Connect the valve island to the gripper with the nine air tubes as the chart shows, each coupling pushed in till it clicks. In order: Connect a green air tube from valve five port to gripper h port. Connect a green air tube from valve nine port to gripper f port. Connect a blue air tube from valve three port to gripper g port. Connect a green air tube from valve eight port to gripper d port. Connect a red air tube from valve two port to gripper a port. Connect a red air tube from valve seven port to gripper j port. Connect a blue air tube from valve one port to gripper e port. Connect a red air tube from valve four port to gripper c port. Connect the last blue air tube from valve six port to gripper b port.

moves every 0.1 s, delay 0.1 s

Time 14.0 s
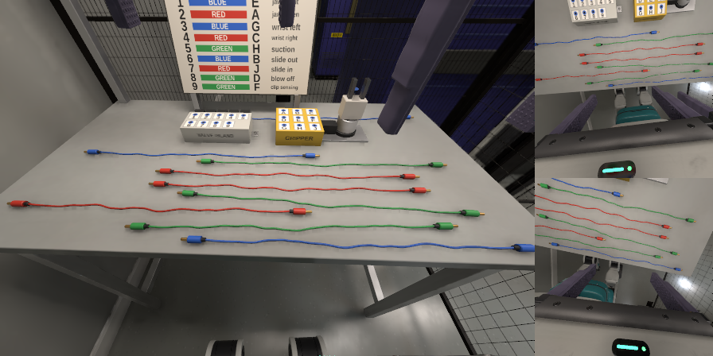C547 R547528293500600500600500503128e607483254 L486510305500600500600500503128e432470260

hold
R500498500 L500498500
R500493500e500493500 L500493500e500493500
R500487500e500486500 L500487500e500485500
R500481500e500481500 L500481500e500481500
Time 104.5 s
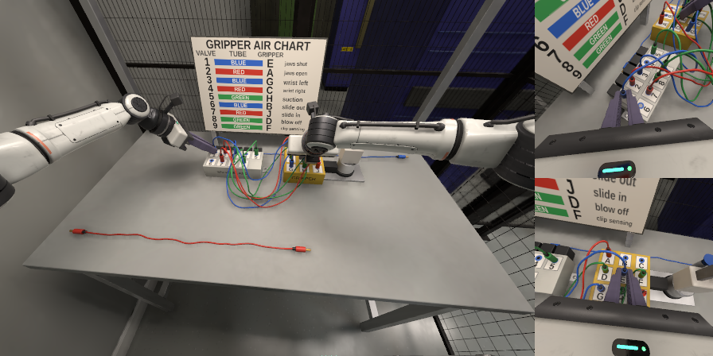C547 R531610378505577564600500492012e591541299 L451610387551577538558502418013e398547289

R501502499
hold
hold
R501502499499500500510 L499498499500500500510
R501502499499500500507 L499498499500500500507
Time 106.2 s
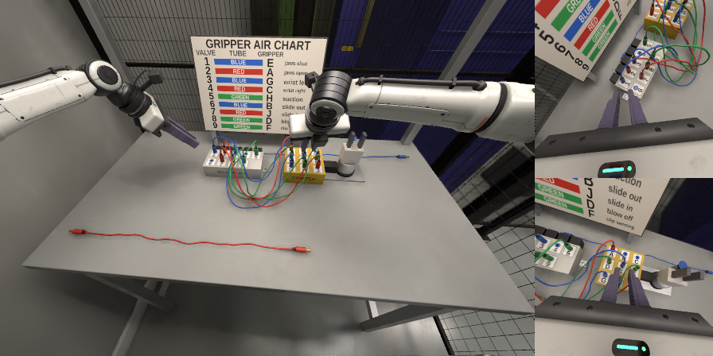C547 R531592368507584553599489505019e592531297 L438595377540586532553507415020e390537284

R497477477488490490500 L474486479495505514500e496478494
R497479477488490490500 L473490478496505514500
R496481476488490490500 L473492477496505513500
R496484475488490490500 L472494476496505513500
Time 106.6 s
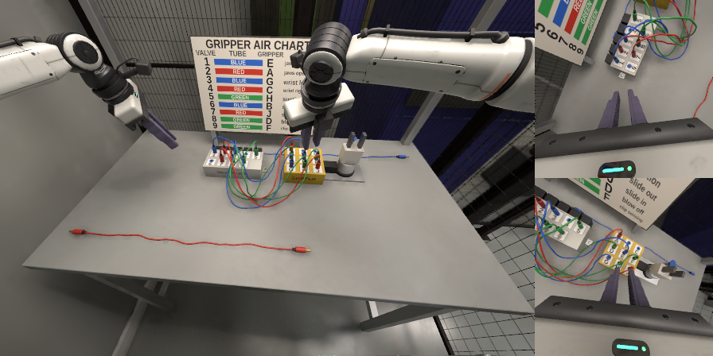C547 R529582357513591539594476523019e588522298 L427589367523594524544513411020e387528280

R497487475488490490505 L471496476496505514505
R497489474488490490500 L472499476496504514500
R496491474488490491500 L472501476495504514500
R496493474488490491500e484488501 L471503476495505514500
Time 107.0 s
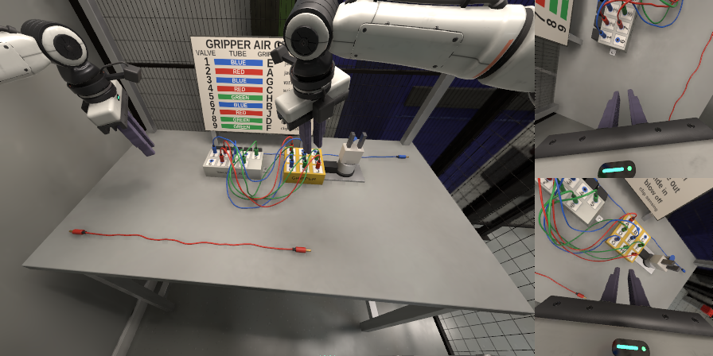C547 R527576346522594525585469543019e582517299 L414588356504598518535516408020e383525275

R496496474489490490500e482481498 L471504476496505514500
R496498474489489490500e480478497 L471506475496505514500e492495487
R496500473488489490500e479479496 L472507475496505513500
R497502474488490490500e477481496 L473508476496504513500
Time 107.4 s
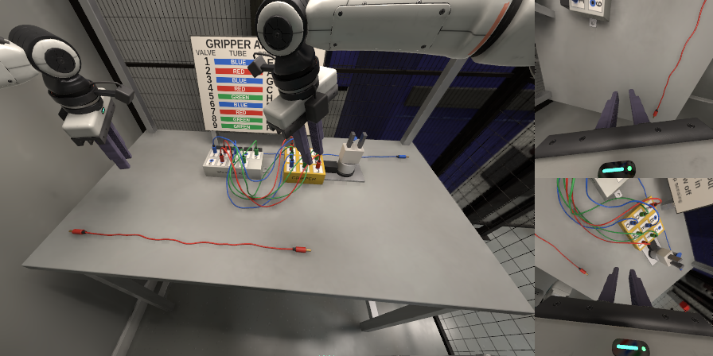C547 R526575334533593513571466562024e574510298 L401590345484598513524516404025e379523270

R497504475488490490500e476483495 L473510477496504514500
R496506475488490491500e476489497 L473511478496505514500
R496509476488490491500e475493498 L474512478495505514500
R497511477489490490500e474497499 L476512478496504514500
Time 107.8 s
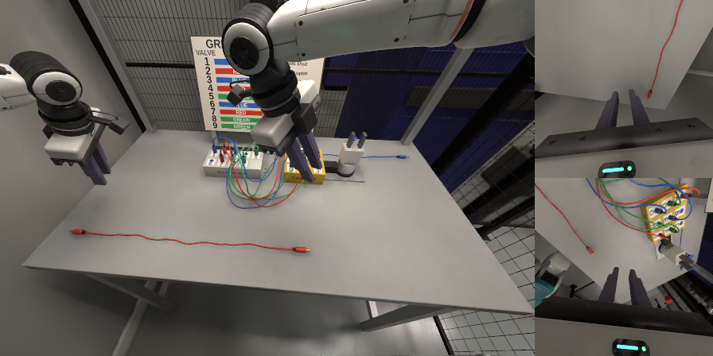C547 R524577323546589502555470578024e564503296 L389594335465593509514515402025e375523265

R496513478489490490500e472498498 L477513479496504514500
R496515478488490491500e473503500 L477514480496505513500
R497517480488490491500e476511503 L478514481496505513500
R498519482488490491500 L481514483496504514500
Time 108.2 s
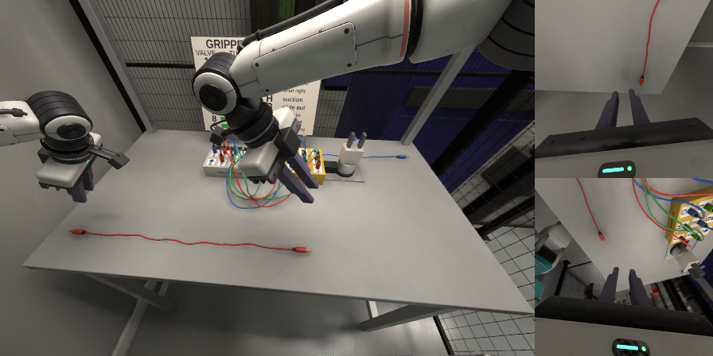C547 R523583313559581496538477590024e552502296 L379600326447584507504511401025e373525262

R498521483489490490500 L483515485496504514500
R497524484489490490500 L484514486496505514500
R497527486489490491500 L485514487496505513500
R498530487489490492500 L487515488497504512500
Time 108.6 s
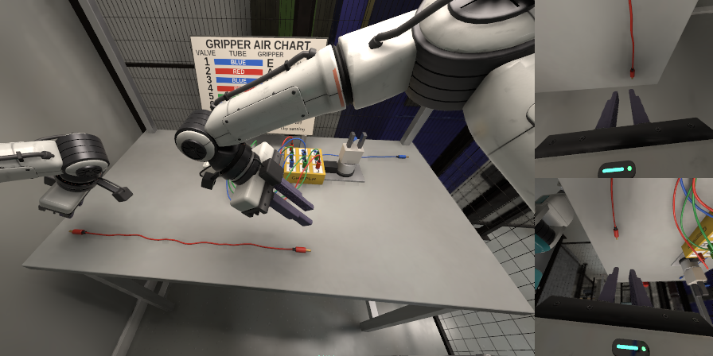C547 R521593306571570493520490597024e541511298 L371606319430572507495505400025e372528262

R499535489491492493500 L489516490497503510500
R498540492495495495500 L491515492498502507500e500514502
R498537494498497498500 L493512494499501504500e499513500
R499526496499499500500 L496509496e498507498
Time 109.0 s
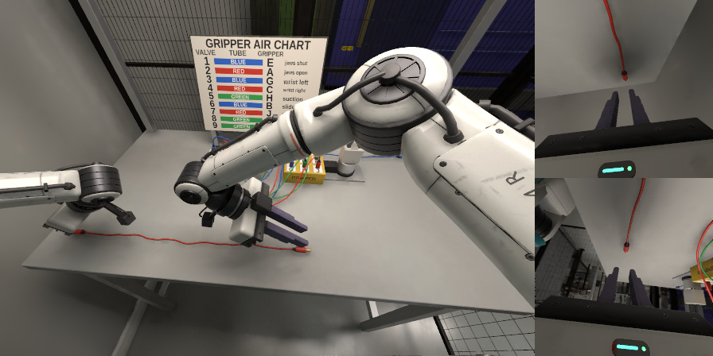C547 R521609301579561493510500600024e532526299 L366613315422562508490500400025e373532264

R500515499 L499505499
R500507500
L500500500
hold
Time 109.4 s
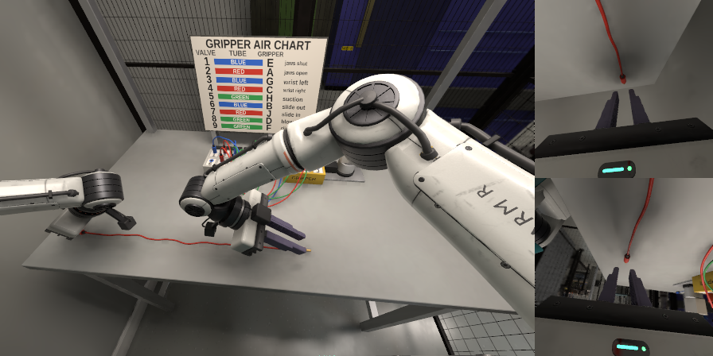C547 R521615301578562493509500600024e530531299 L366615314421561508490500400025e373535264

hold
R501505501500500500497 L503505499500500500497
R501512502500499500500 L504511497500499500500
R501517501e503518502 L504516497
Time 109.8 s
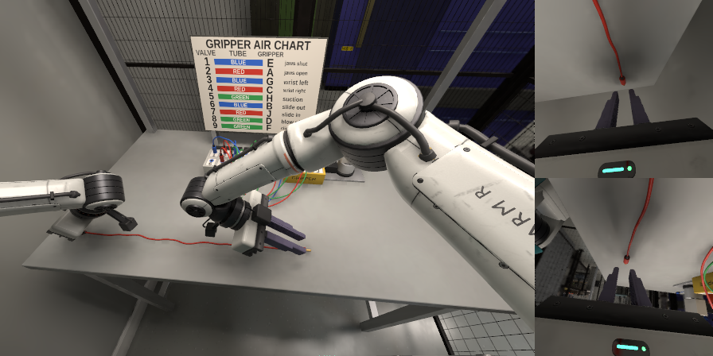C547 R521616301578562493509500600024e530532299 L367616314421561508490500400025e373535264

R500518501e504522502 L502518498e501504504
R501514501e502516501 L501515499
R501509500 L501510500
R500505500 L500505500
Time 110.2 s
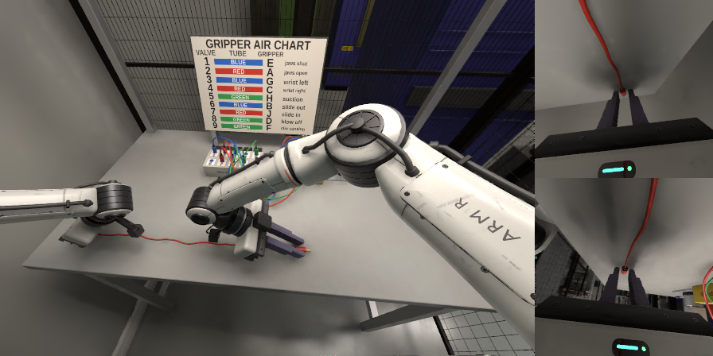C547 R521623301578562493509500600021e530539299 L367623313421561507491500400022e375538267

hold
hold
R500501500500500500478 L500501500500499500478
hold
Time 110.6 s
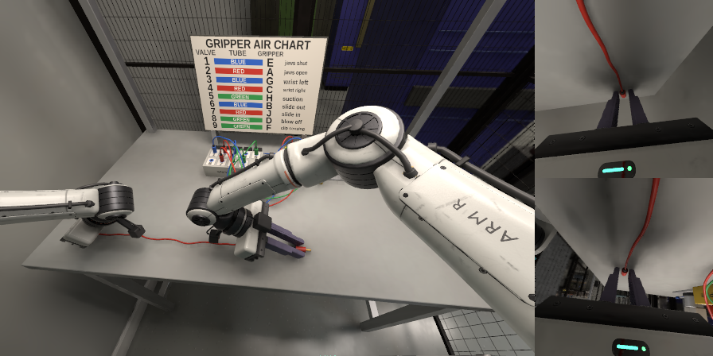C547 R521623301579561493508500600021e530540299 L367623313421561507491500400022e375538268

hold
hold
hold
R500501500
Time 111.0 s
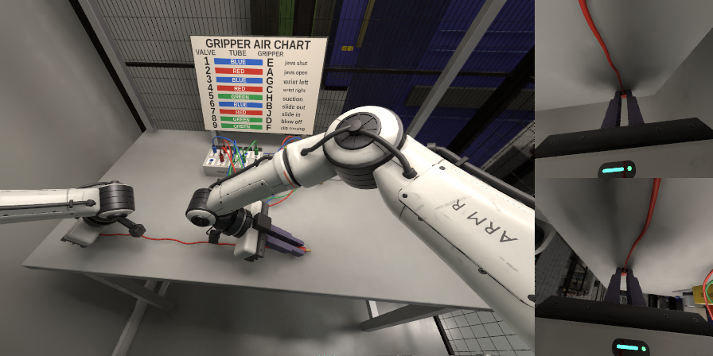C547 R521623301579561494508500600012e530540299 L367623313421561506492500400013e375539268

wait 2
R500495502501501501500 L501497502500500499500
R501487503502502502500 L504492504501499497500
R502479506504504504500 L509484506504496495500
R503475509507507506500 L513480507507493493500
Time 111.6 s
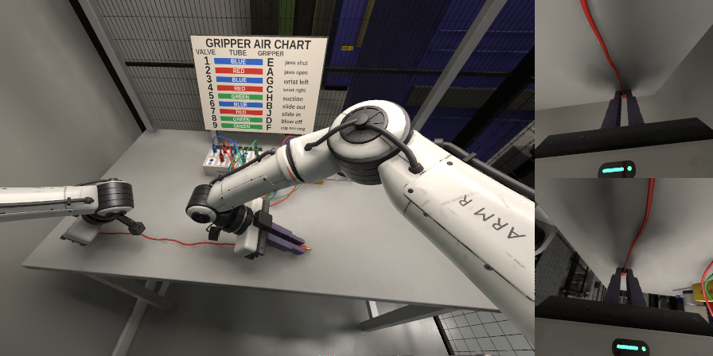C547 R521621302578563494510498600012e532538300 L368622314422563506493501400013e375538267

R503475513509509508500 L516480510508491491500
R504477515510510509500e524470503 L519481512509490490500
R505478517511511509500e526473502 L522481514509490489500
R505478519511511509500e527477501 L525482516509490489500
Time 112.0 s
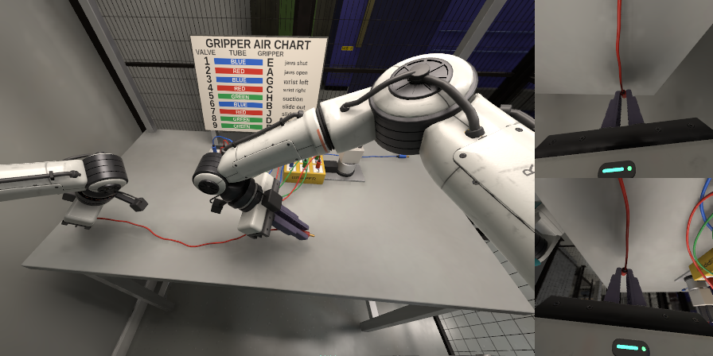C547 R523610307569572493523487597012e542526302 L375613318431572505506513401013e374534266

R505479522511510509500e527478499 L529481518510490489500
R506479524511510509500e527479497 L531481519510490489500
R507480526511510509500e527482496 L532481520510490489500
R507481527511510509500e526485496 L534481522510490489500
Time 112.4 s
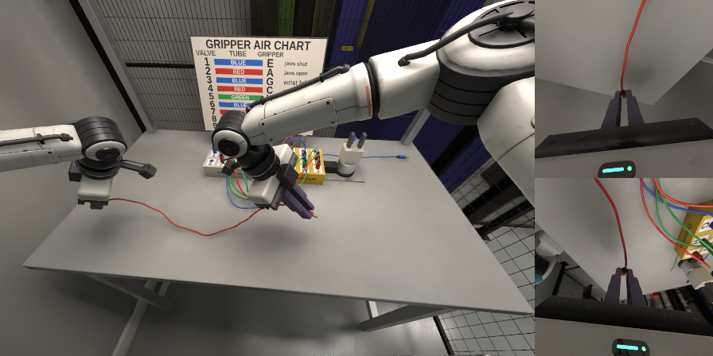C547 R525601317557582497541476588012e554516302 L388605326443582507525525406013e376531268

R507481528511510509500e525486495 L537481523509490488500
R507482529511510509500e524487494 L538482524509490488500
R507483531512510510500e523489494 L539483525510490489500
R508484531512510510500e522491494 L540483525510490489500
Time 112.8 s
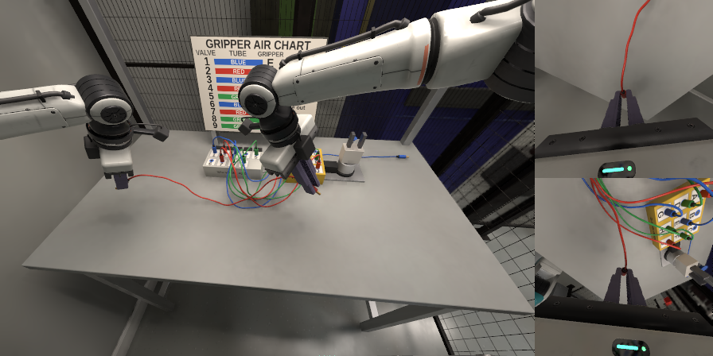C547 R528592329544590503558469576012e565510300 L404597336457590511544532416013e381528274

R508486531511510509500 L541484526510490489500
R508487532511510509500 L541485526510490489500
R508489533512510509500 L541488526510491489500e518494514
R508490532512510509500 L541489526510491489500
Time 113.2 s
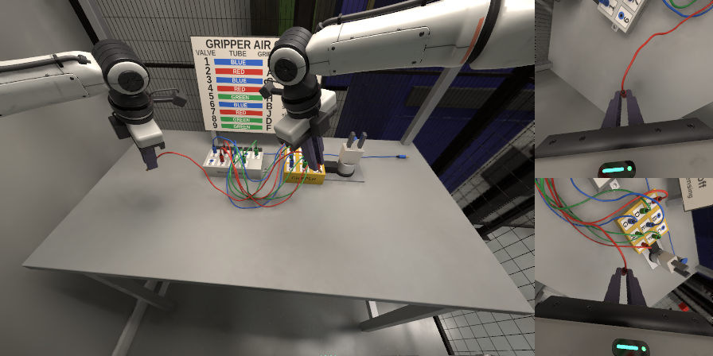C547 R532586343532594513573467560012e574507297 L422589347470593519562534430013e389526282

R508492531511510510500 L541489525510490489500
R508494531511510510500e515500496 L541491525510490488500
R508497531512510509500e513501497 L540493525510490488500
R507498530512510509500e513503497 L538496524510490489500
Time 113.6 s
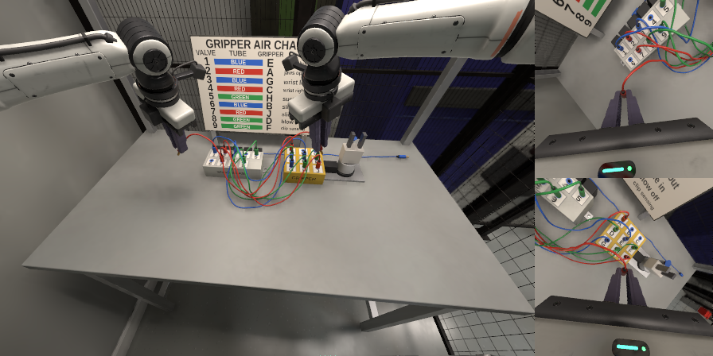C547 R535582357521595525586470541012e580508296 L440585359482594529578532445013e397525288

R507500528511510510500e512505498 L537498523510490489500
R507502527511510510500 L536500523511491489500
R506505526512510510500 L534502521511491489500
R506507524512510509500 L531505519510490489500
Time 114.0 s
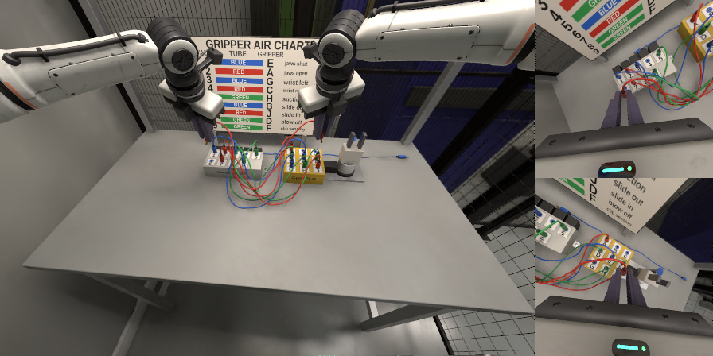C547 R538582369513592537594477524012e586510295 L455584368491592539588525461013e405527292

R506510522512510509500 L529508518510490488500
R505513521511510509500 L527512517510490488500
R504518519511510509500 L524516515510491489500e509513505
R504523517510509509500e505513502 L522521514509492490500
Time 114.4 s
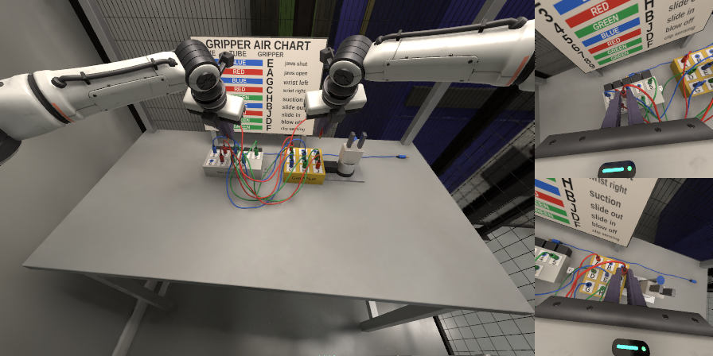C547 R541587380507585553599489504012e590515295 L470587377500584554597512481013e410532295

R503530513507506507500e502516504 L518528511506494493500
R503534511505504504500e499518505 L515532509504496495500
R502529507 L509528506
R500519503 L504520503
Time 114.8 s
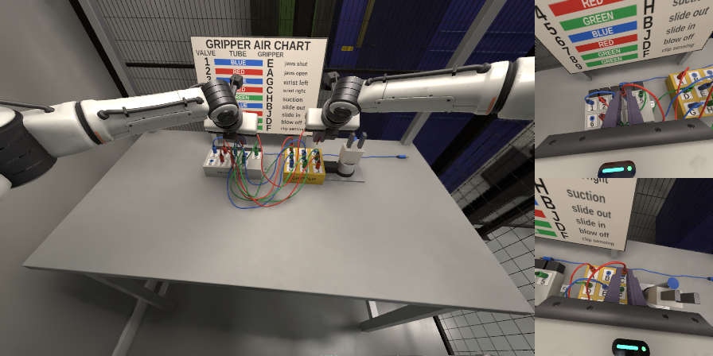C547 R542597386505579561600499493012e591522296 L478597382503579561599503490013e415540297

R500509501 L501510501
L500504500
hold
hold
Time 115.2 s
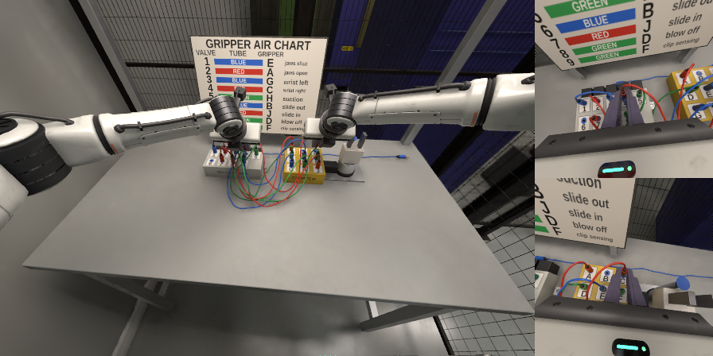C547 R543604388505578562600500492012e590525297 L480604384504578562600502491013e417543298

hold
R501503500 L500502500
R501506501 L500504500
R501508501 L500507500
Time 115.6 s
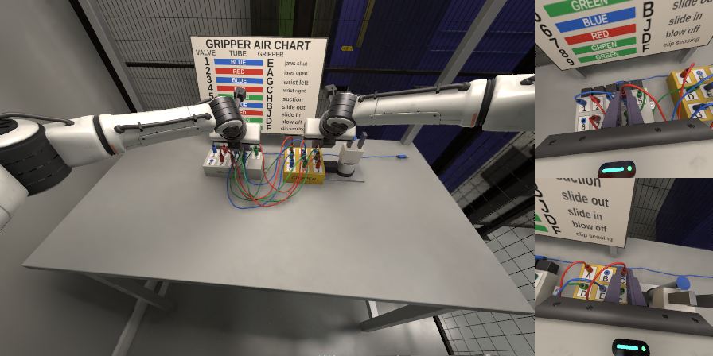C547 R543605388505578562600500492012e590525297 L479605383504578562600502491013e417543298

R500508500 L500509500
R500511499 L500512500
R500516499 L500516499
R500521498 L500520498
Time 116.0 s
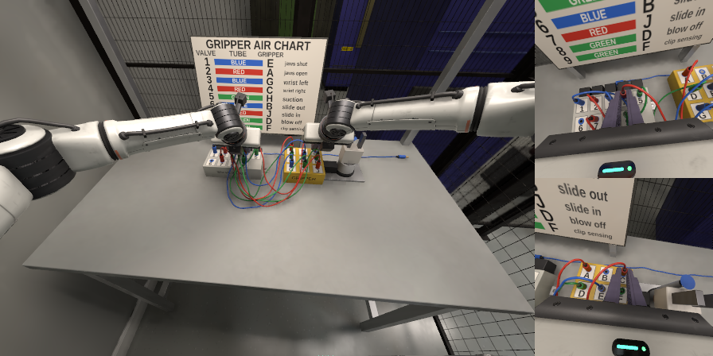C547 R543608388505578563600500492012e590527298 L480608384504577564600502491013e417545298

R500522498 L500521497
R500522498 L500521497
hold
R500513498e498501501 L500516498
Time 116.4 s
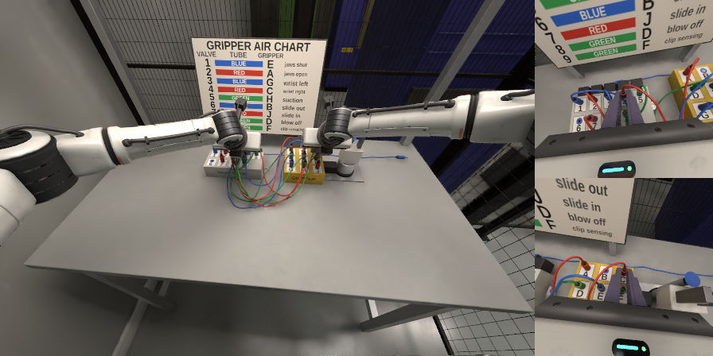C547 R543610389506576565600500492012e590529300 L480609385504575566600502491013e417547298

R500508499e499498500 L500511499
R500505499e501498499 L500508499
R500503499e500499500 L500506499
Re500500500
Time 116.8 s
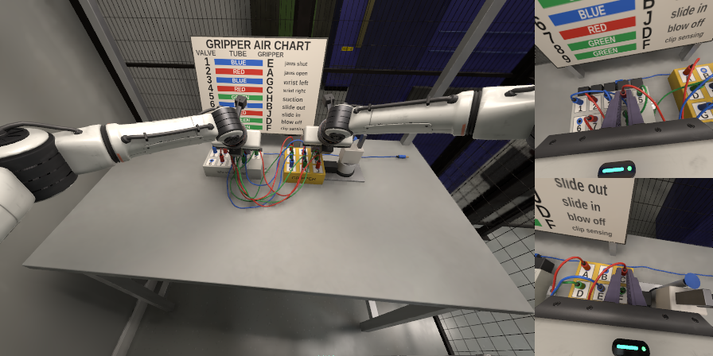C547 R543610388505578563600500492012e589528298 L480609384504577564600502491013e417546298

hold
hold
hold
L499503499502500500500
R500503499 L500501498505500500500
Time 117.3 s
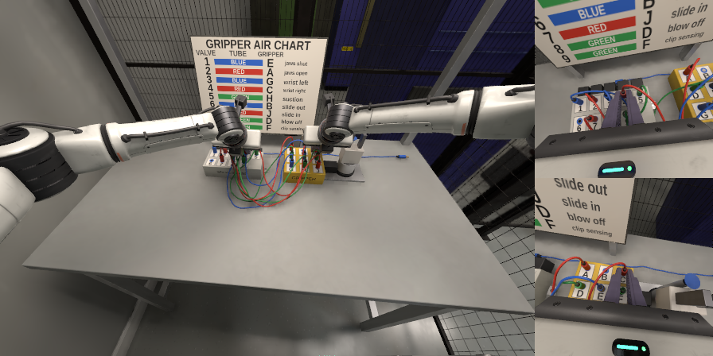C547 R543610388505578563600500492012e589528298 L480609384504577563600502491013e417546298

L500504498e497500499
R500504499 L500509498e499502499
L500516498e502506500
L499523497499500500500e501510499
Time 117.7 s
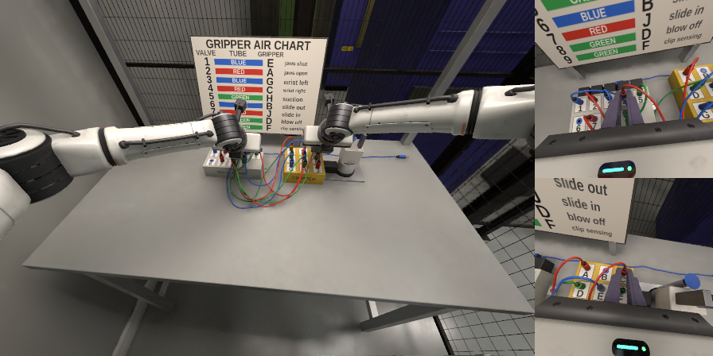C547 R543610388505578563600500492012e589528299 L480609384504573568600502491013e415547297

L499525497e501509499
hold
L499518497
L499509497
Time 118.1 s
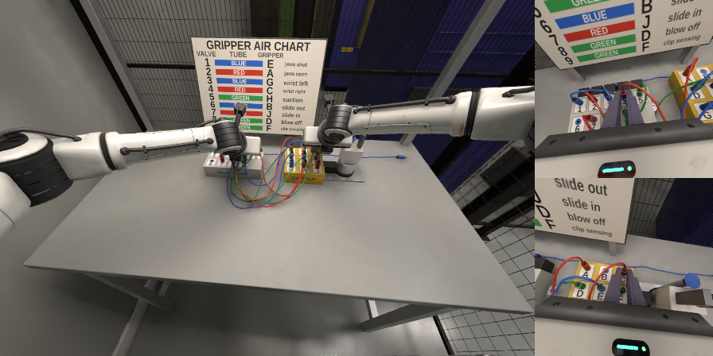C547 R543610389505578563600500492012e589528299 L480610385504571571600502491013e415548297

L500503497
L500501497
hold
hold
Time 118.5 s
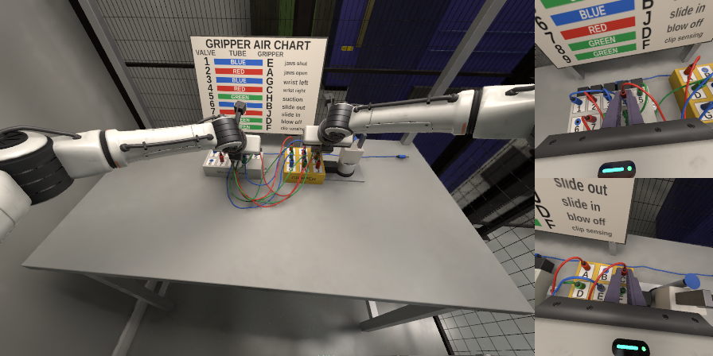C547 R543610388505578562600500492012e589528298 L480610384504573568600502491013e415547297

hold
R500504499499500501510 L500501497499499500510
R500504499499500501507 L500501497499499500507
hold
hold
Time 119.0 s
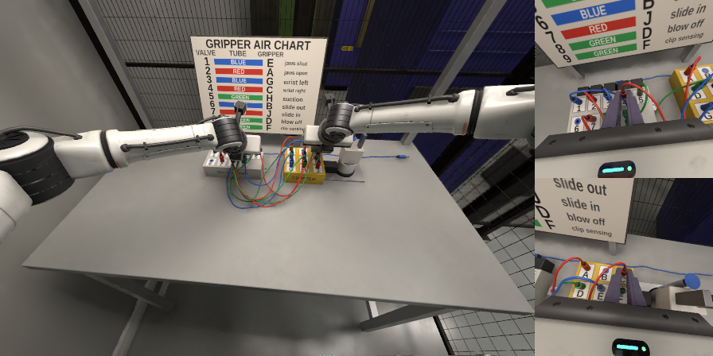C547 R543610388505578562600500492012e590528298 L480610384504573568600502492013e415547297

hold
R500502500500500500500 L499500501499500500500
R501499497 L499497499
R501495491500499499500 L499492497
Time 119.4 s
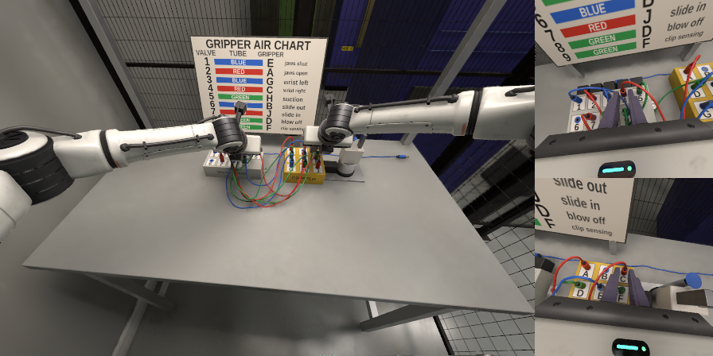C547 R543611388505578562600501492019e590528298 L480610383504574567600502492020e415547297

R501488484499497497500 L498485494499501501500
R501481476497495495500 L496477491499502502500
R502476473496492493500e510477490 L494474489498503504500
R504477476495489490500e508477490 L493476489497505506500
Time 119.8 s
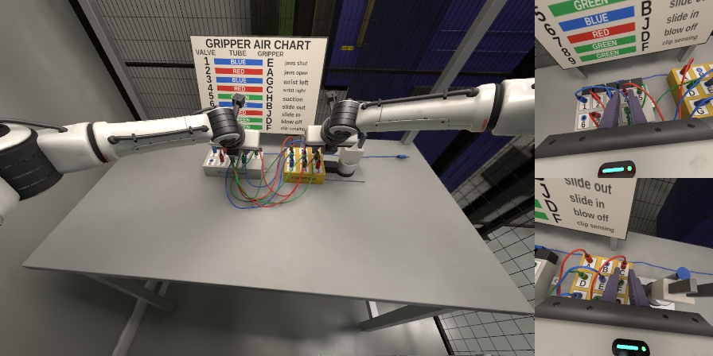C547 R543606381505579561600496496020e593524295 L479604380504575566599503490020e413543296

R506481480495487489500e506481491 L492479490496506507500
R507483482494487488500 L490480491495507508500
R508482484494487488500 L488479490495508509500e495478497
R509483487494487489500 L487480490495508509500e494479496
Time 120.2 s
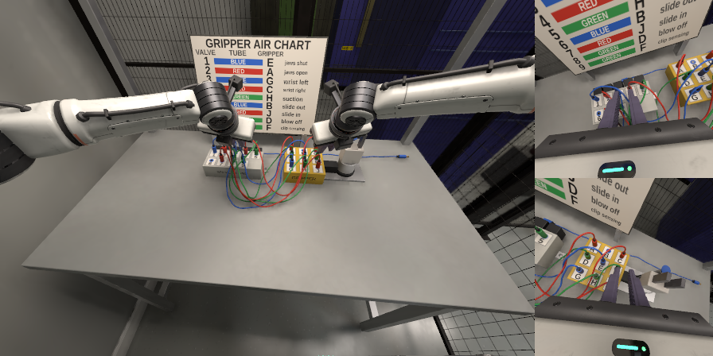C547 R546596372507582556597481516019e597514291 L475594376502579562597513481020e410536295

R511485489494487488500 L486483491495508510500
R512486490494487488500 L486484491494508510500
R513487491494487488500 L484484491494508509500
R514487493494487488500 L483484491495508509500
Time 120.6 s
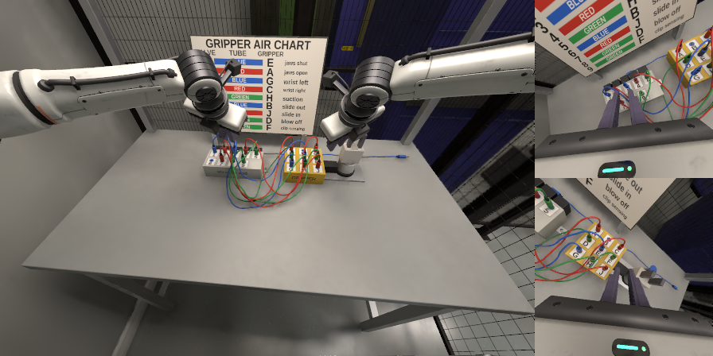C547 R550589366512585551587466537019e599509288 L469585372498583556591525467020e407528293

R515488495494487488500 L482485491495508509500
R516489497494487488500 L481486491495508509500
R517491498494487488500 L480487491495508510500
R518491499495487488500 L479488491495508510500
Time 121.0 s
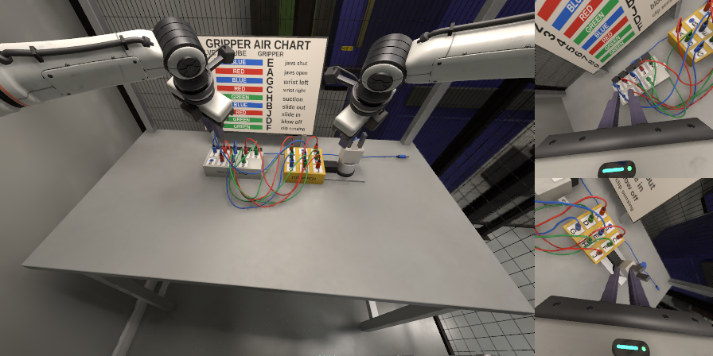C547 R557584364518587546570456557019e600506285 L461579368493586550582534454020e404523291

R519491500495487488520 L479489491495507509505
R519493501494487488500 L478490492495507509500
R520494503494487488500e505504499 L477491491494508510500e494490494
R520494504495487489500 L476491492494508510500e494489493
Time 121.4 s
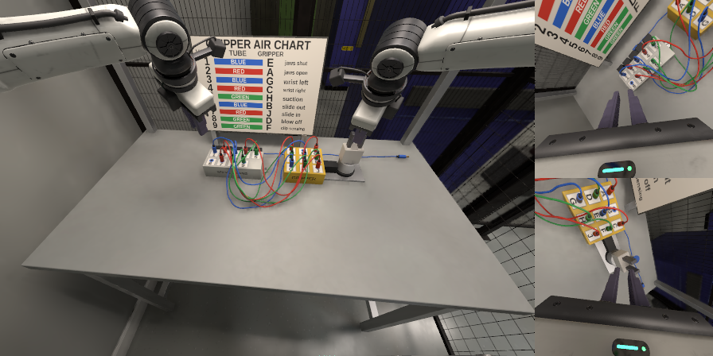C547 R565580364524587542548451573019e601505284 L451573364486588544570541442020e401519289

R521495504494487489500 L477492492495508509500
R522495505494486488500 L476493492495508509500
R516497504496489490500 L481496493496506507500
R508499503 L491498497
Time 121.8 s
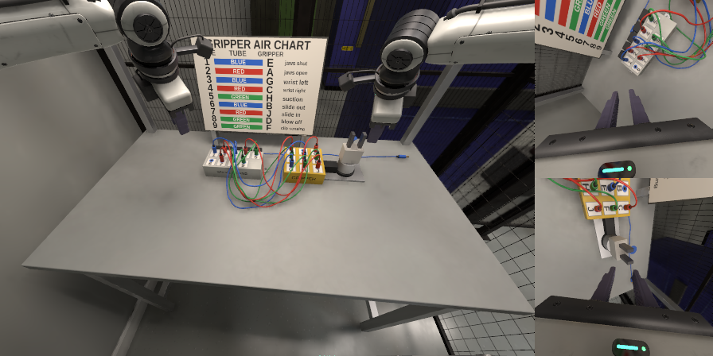C547 R573578365530586540526452584039e603506283 L442570360479589540558544431025e398516285

hold
L500500500500500501500
hold
R504500501499497497500 L495499498499502502500
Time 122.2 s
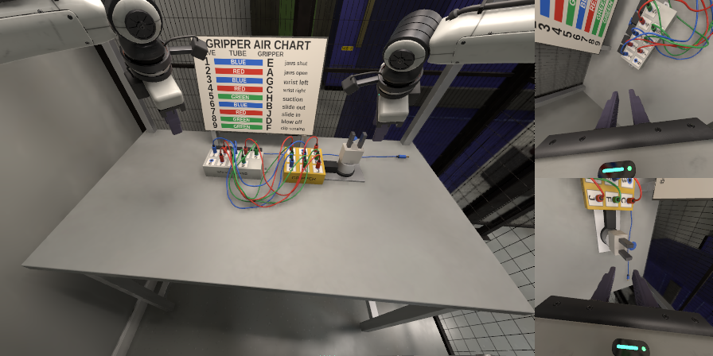C547 R577577366533585541517452586039e603506283 L438569359477589539553545428025e397516285

R513499504496491492500e502504501 L485497495497505506500
R520498507495488489500e505508501 L477496493495507509500
R524499509495487489500 L475497493495508509500
R523500509495487489500 L475498493495508509500
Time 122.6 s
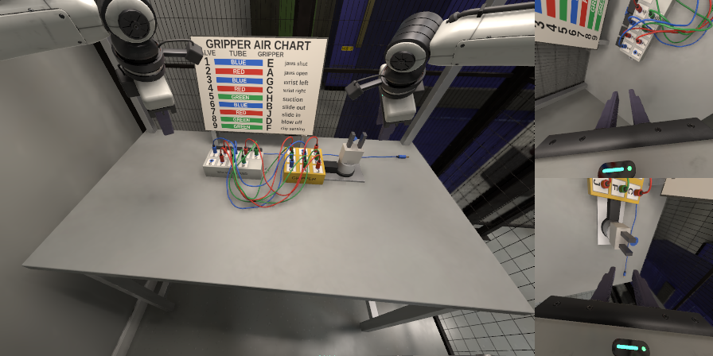C547 R582577368537584540502456590039e604508284 L433568357472589537544546423025e395515283

R522501509494487488500 L474498492495508509500
R522502510495486488500e504509501 L475499492494508510500
R522503511495486488500e505511501 L475500494495508510500
R523503511495487488500 L476501494495508509500
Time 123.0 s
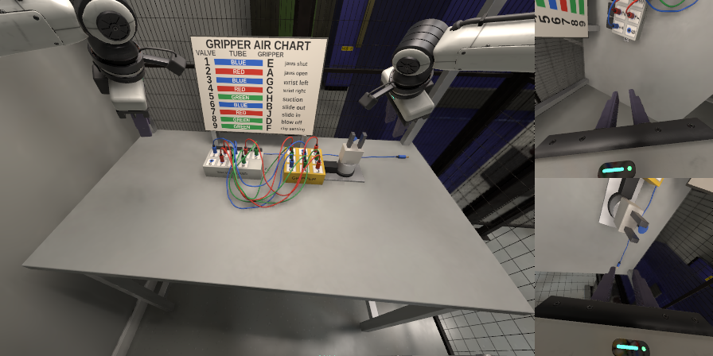C547 R592577372543580542476466591039e606510284 L421568354464587534527544415025e391515280

R522503511495487488500 L475502493495508509500
R521505511495487488500e505511501 L476503493495508510500e492498492
R521507511495487489500e506513501 L477504494495508510500
R522508511495487489500 L477505495495508509500
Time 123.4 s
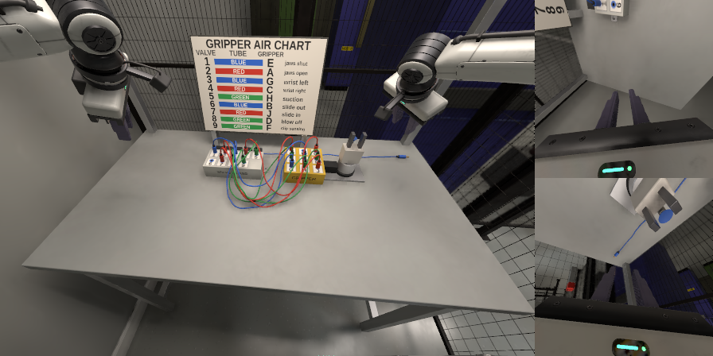C547 R602579377548575544453480586039e607514284 L411569351456584532509540409025e387515276

R522508512495487489500 L476506494494508509500
R522509513496489490500e504513501 L475508494494509511500
R523513514497492493500e504517502 L474510494494510512500
R524516515498495496500e501514503 L474512494493510512500
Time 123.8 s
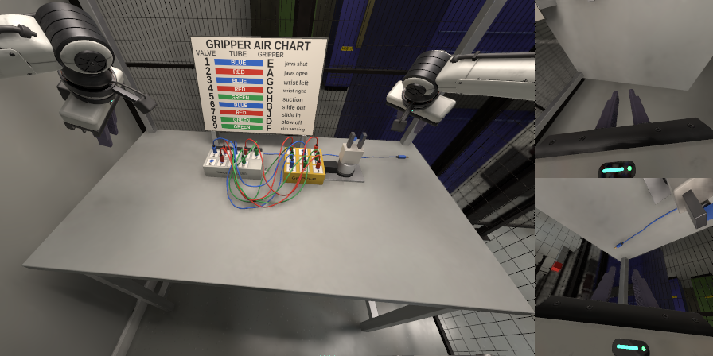C547 R611583382552571548435496576039e609519284 L400571348448579532491532406025e383516273

R523516515499497498500 L474514494493511513500
R522518514 L475517494493511513500
R520520513 L478519494493511513500
R518524512501500500500 L480522495493511513500
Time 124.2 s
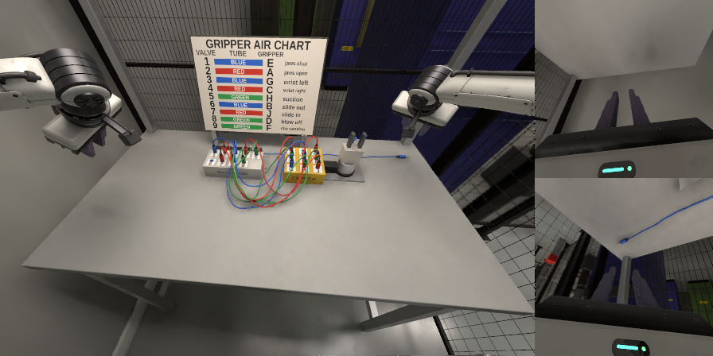C547 R622591389552570549432500573039e608525286 L388578346438571534470519406025e379519269

R517528512 L481526496494511512500e495508496
R515532511 L483531497495509509500e496510498
R512537509 L487536497497506506500
R508535506 L490535498498503504500e497519501
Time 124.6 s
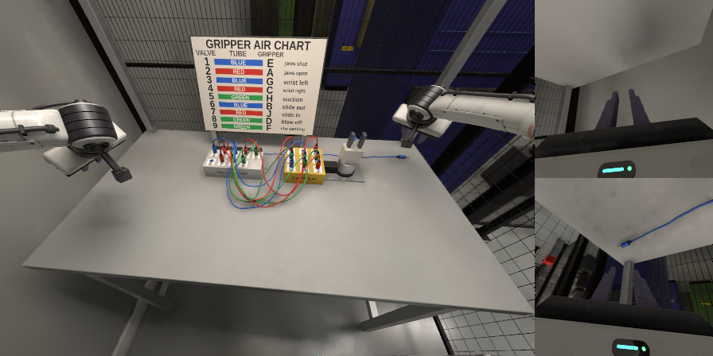C547 R629601393552570549432500573039e605533290 L381587344433564537455504411025e376523267

R505527503 L494526498e498517501
R502515502 L498515499
R500505501
R499501500 L500501500
